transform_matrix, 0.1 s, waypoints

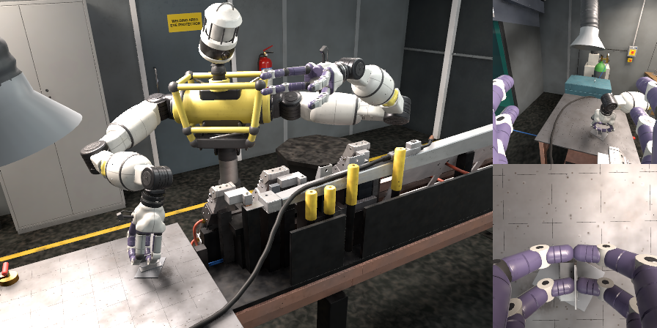R 852 -190 39, 18 -27 -95, -84 -55 0, 0, tips 29 -13 210, 29 9 211, -29 13 212, -29 -12 211. L 641 364 631, 72 -70 -7, -69 -72 4, 202, tips 29 117 235, 29 -117 234, -29 -117 234, -29 117 234. Camera 1993 411 938, -91 -14 -40, -13 99 -5
right matrix: 0.516 -0.837 0.179 0.852 -0.792 -0.546 -0.273 -0.190 0.327 -0.001 -0.945 0.039; gripper: 0.000; thumb: 0.029 -0.013 0.210; index: 0.029 0.009 0.211; middle: -0.029 0.013 0.212; ring: -0.029 -0.012 0.211
left matrix: 0.078 -0.694 0.716 0.641 -0.020 -0.719 -0.695 0.364 0.997 0.040 -0.069 0.631; gripper: 0.202; thumb: 0.029 0.117 0.235; index: 0.029 -0.117 0.234; middle: -0.029 -0.117 0.234; ring: -0.029 0.117 0.234

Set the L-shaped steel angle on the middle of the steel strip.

right matrix: 0.517 -0.838 0.176 0.852 -0.790 -0.546 -0.281 -0.191 0.331 0.006 -0.944 0.025; thumb: 0.029 -0.012 0.210; index: 0.029 0.007 0.209; middle: -0.029 0.009 0.210; ring: -0.029 -0.008 0.209
left matrix: 0.078 -0.694 0.716 0.641 -0.020 -0.719 -0.695 0.363 0.997 0.040 -0.070 0.631
